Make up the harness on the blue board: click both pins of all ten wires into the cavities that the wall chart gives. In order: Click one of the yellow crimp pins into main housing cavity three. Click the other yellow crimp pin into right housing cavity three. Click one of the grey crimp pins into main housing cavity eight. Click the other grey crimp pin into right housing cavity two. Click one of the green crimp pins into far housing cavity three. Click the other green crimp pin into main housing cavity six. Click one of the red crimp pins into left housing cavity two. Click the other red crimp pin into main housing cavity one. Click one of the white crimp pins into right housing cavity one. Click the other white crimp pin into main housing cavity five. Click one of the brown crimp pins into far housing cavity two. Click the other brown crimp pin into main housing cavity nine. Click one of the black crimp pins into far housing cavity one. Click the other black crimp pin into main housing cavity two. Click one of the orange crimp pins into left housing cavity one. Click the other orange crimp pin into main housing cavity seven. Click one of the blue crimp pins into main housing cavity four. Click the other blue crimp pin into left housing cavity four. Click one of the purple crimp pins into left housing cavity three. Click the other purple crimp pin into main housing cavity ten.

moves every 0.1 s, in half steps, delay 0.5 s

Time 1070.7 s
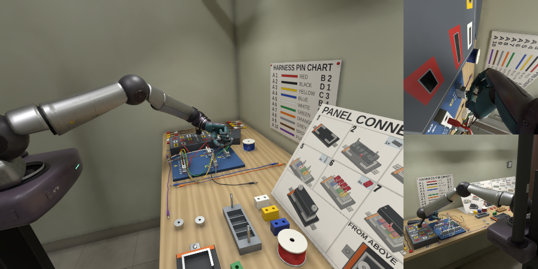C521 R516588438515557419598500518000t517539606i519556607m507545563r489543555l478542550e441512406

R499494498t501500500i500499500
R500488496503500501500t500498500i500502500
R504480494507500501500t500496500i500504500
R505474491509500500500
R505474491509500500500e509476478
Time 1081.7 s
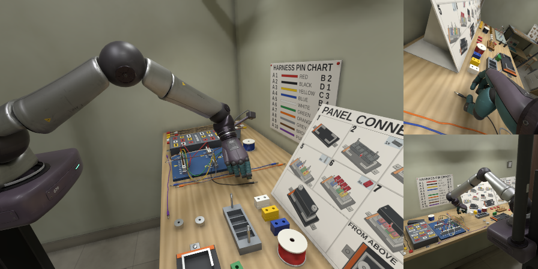C521 R527592384522598501506500400005t518532607i518561608m507544574r490541566l479539560e455494363

R518538505
R510536502
R503530501
R500522500
R499518498
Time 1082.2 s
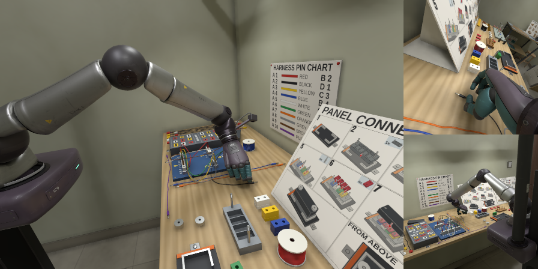C521 R528594384522597501502500400005t518532607i518561608m507544574r490541566l479539560e456496364

R499512498
hold
hold
Rt500503500i501495500
hold
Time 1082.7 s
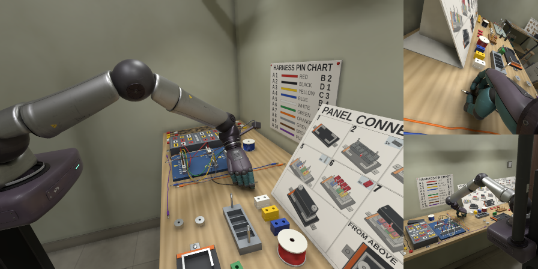C521 R530601385522597500500500400005t518532607i518561608m507544574r490541566l479539560e457503367

R496508497
R496508497t500503501i500496501
Ri500496501
Ri500496501
Rt500498500i499500500
Rt500502498i500497498m500500499r500500499l500500499
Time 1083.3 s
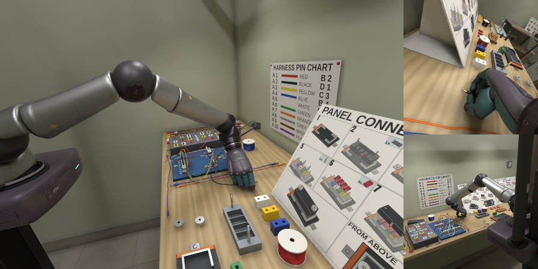C521 R531601385523597500500500400002t517534606i519558607m506544574r490541566l479539560e458504367

Rm500500498r500500498l500500498
Rt500503499m500500497
Rr500500498l500500498
hold
Rt501504499i501496499m500500498r500500498
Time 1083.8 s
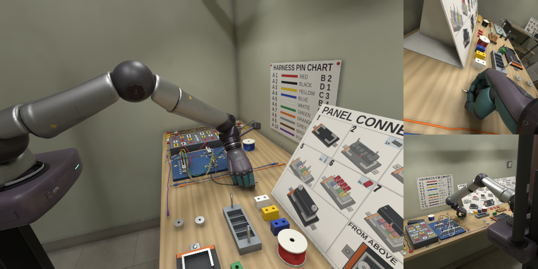C521 R531601385523597500500500400000t518536606i519554608m507544574r490541566l479539560e458504367

R497500499
R497492499t501505499i501495499m500500498l500501499
R497484499t500506498i501494498r499501499l500501498
R497474499t500507497i501493497m500500499r499501499
R497466499t500508497i501492496m500500498r500501498
R499464498t501508496m500500497r500501497l501500498
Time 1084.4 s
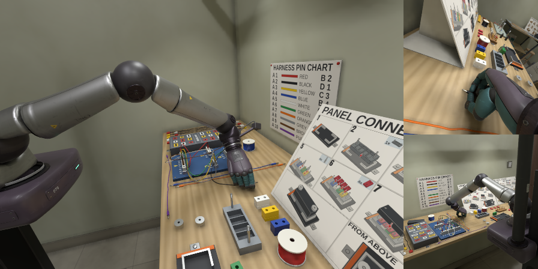C521 R531601385523597500500500400000t518536605i519554606m507544571r490541563l479539557e458504367

R499474498i501492495m500500497l501501498
R499484498m500500497r500501497l500501498
Rm500500497l500501498
hold
Rm500501498r500501498l500500498
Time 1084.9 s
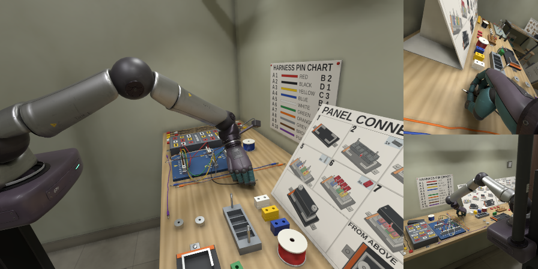C521 R530598385523597500500500400000t518537606i520553608m507544569r490541561l478540555e457501367

hold
R496482500496494502500e498494496
R489454505490484502500e491472500
R486428507482474504500e482452504
R483416510477466507500e477444511
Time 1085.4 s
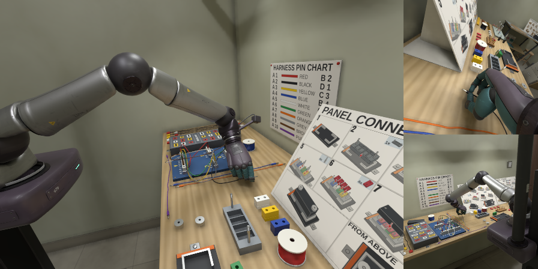C521 R531595385522597500500500400000t518537606i519553608m507544564r490543557l478542552e456499366

R483414510471464509500e474446515
R481416511469462510500t501509495i502491494e474448515
R476418514468462513500
R468424522469462515500t501511494i502489493
R457436531469464515500t502513493i503488492
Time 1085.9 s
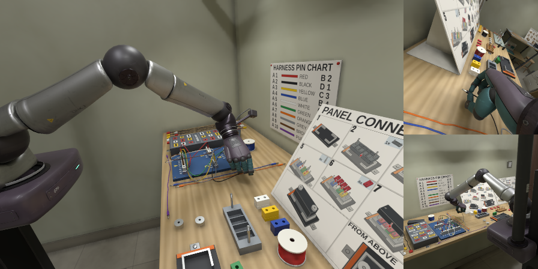C521 R529589385521598497507495400000t518537606i519553608m507545563r490543556l478541551e455495366

R446454539470464516500t502515491i503486490
R436470546468466517500t501513493i502488492
R430482549469466519500t501509496i502491495m500500499
R427490552467466520500t501508496i502492495e480488536
R426492553468466522500
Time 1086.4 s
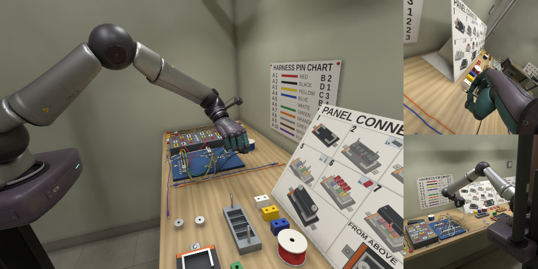C521 R524571388516597480537475411000t518537606i520553608m507545563r490543556l478541551e449484369

R425496556468468522500
R425494556469468524500
R425494556469468524500
R422494555470468525500
R422496555470470525500e480500536
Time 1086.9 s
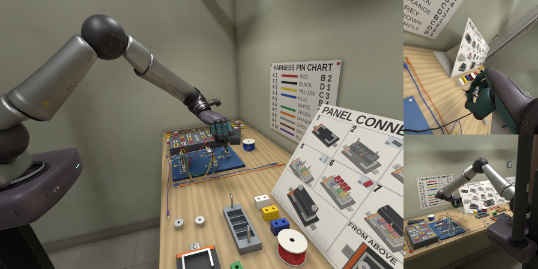C521 R512566397512592464559464428000t518537606i520553608m507545562r490543556l478541551e443477376

R421496557471470527500e481502535
R421496557473468526500e481504535
R421494557473468528500
R419494558473468528500
R419494558473468528500
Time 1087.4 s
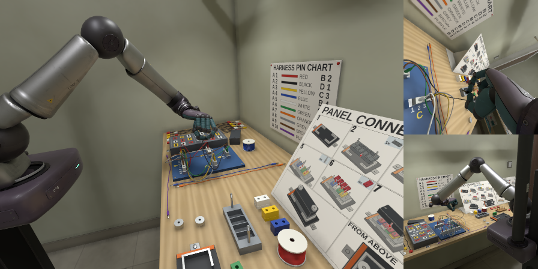C521 R495564409508583444582463456000t518537607i523552608m507545562r490543556l478541551e438475384

R419500558473468528500
R421508557473468528500
R427528552476466529500t502509495i498492494m500500501e488522539
R441550544478466528500e498536538
R456572530481470525500e506546537
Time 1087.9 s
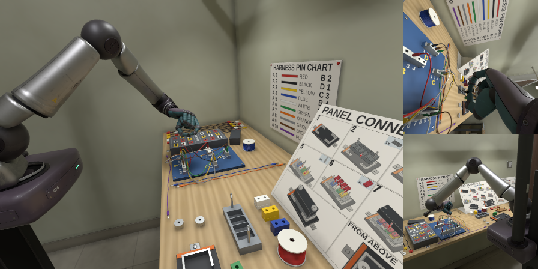C521 R479563421507571430595474483000t518537607i523552608m507545562r490543556l478541551e434475392

R470586521486476518500e509554538
R481580511492486511500e509554533
R487564506
R492540502
Rt500509495i498492495
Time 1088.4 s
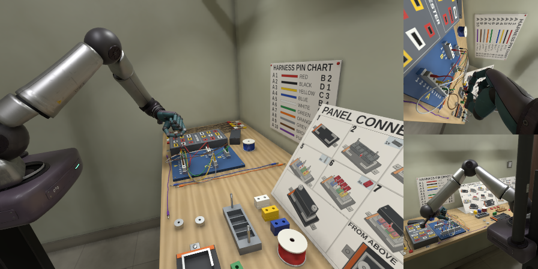C521 R464568432512559420599493509000t518537607i523552608m507545563r490543556l478541551e430478400

hold
Rt501510494i499491494
R499500498t501509495i499492495
Ri500491495
hold
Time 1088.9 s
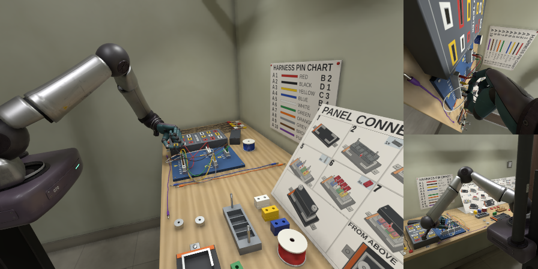C521 R461581434515556418598500518000t518537607i523552608m507545563r490543556l478541551e431488406

hold
Rt502512494i498490494
R499500498t501510495i498492495
R506506508500498500500
R516512515i502491494
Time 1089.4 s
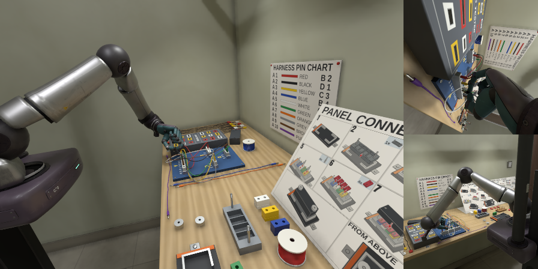C521 R461582434515556419598500518000t518537607i523552608m507545563r490543556l478541551e431488406

R524512517
R527506511
R530500508
R529498502
R517500494
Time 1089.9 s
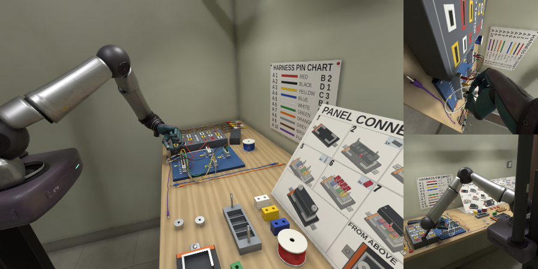C521 R462583435515556419598500518000t517537607i519553609m507545563r490543556l478541551e431489407

R504502485
R497508484
R497510488
R496510497
R496506500
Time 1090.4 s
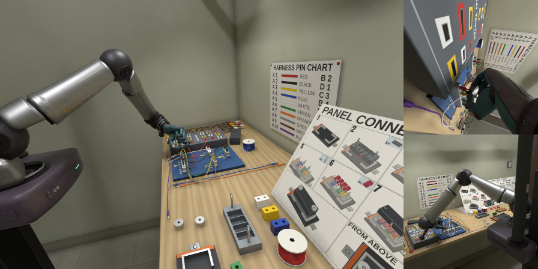C521 R468584437515556419598500518000t517537607i519553609m507545563r490543556l478541551e432492408

R495504503
R495502503
Rt502511494i502490493
Rt503513493i503488492
R496502502t503515491i503486490
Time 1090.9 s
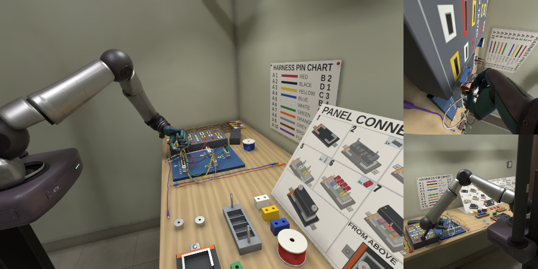C521 R468586436515556419598500518000t517537607i519553609m507545563r490543556l478541551e433492407

Rt503516490i503485489
Rt504518489i504483488
Rt504520487i504482486
R495500504
R494498510e502510504
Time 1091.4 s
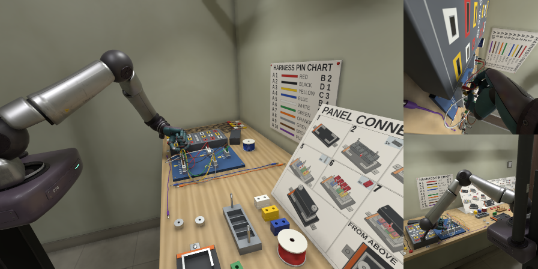C521 R467586436515556419598500518000t516537607i519553609m507545563r490543556l478541551e432492408

R493498512
R493500512
R493500512
R492502511
hold
R491504504
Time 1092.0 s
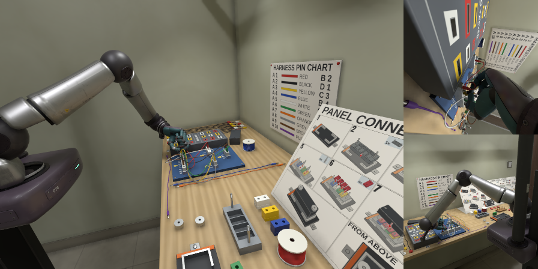C521 R467586436515556418598500518000t516538607i519553609m507545563r490543556l478541551e432493408

R493504499i505480484
R495506498
hold
R496506502
R495506503
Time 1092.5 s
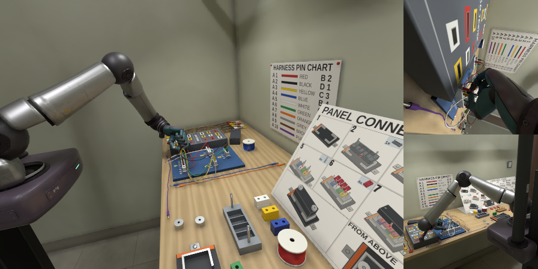C521 R467586438515556418598499518000t515538607i519553610m507545563r490543556l478541551e432494409

R492506506
R491506504
R492506502
hold
hold
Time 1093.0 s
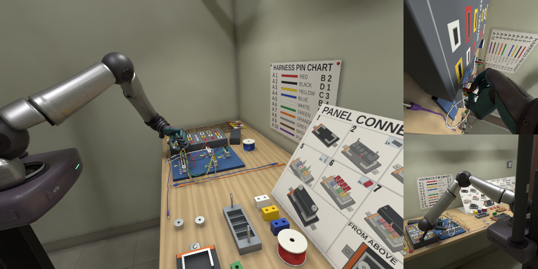C521 R467586438515556418598499518000t515538607i519554610m507545563r490543556l478541551e432494409

hold
hold
R491504500
hold
R489504501
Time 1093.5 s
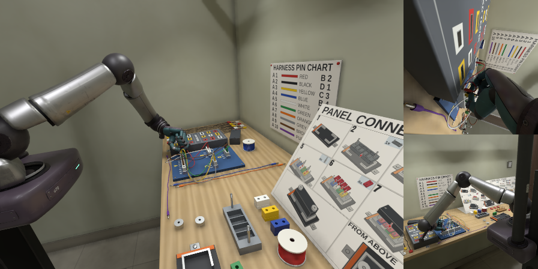C521 R467587438516556418598499518000t515538607i519554610m507545563r490543556l478541551e432495409

R489506501
hold
hold
hold
R493500499t504517489i504482486m500500501r500500501l500500501
R496496497t503509494i502491492m500498503r499500503l501499503
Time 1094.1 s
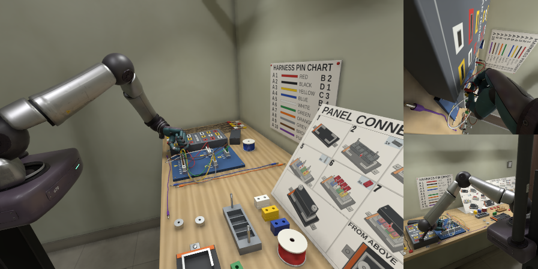C521 R467587438516556419598499518000t515538607i519554610m507545563r490543556l478541551e432495409

R499488494504500503500t502499499i500502497m500500506r500496506l501498507
R501480493508500503500t502495500i499507498m500499506r500497508l500498504
R504474489511500504500t501494500m499500505
R506476488512500503500i499506500r500500504l500500502
R505484491t500498500i500502500m500500502
R502490495m500500502
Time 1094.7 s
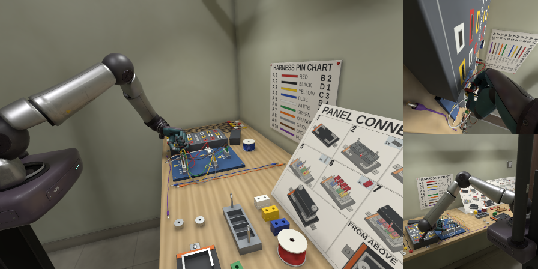C521 R466587438516556419598499518000t515538607i518554610m507545563r490543556l478541551e432495409

Ri500499500m500500502l501500502
Rt500505500i500495500m500500503
hold
Rt500504500i501495500
R499500498i500495500
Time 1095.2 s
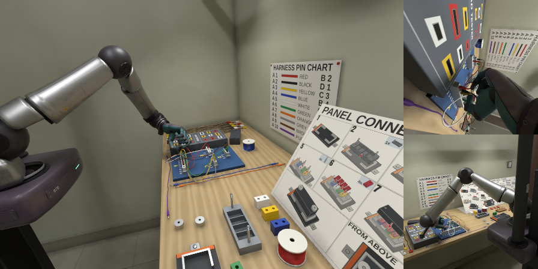C521 R467584437514561422598500518005t517533606i518562608m506543571r490540566l478539558e433489405

Ri500495500
Rt500501500i500495500
Rt500502500i501495499
Rt500504500i501495498
Ri501495498
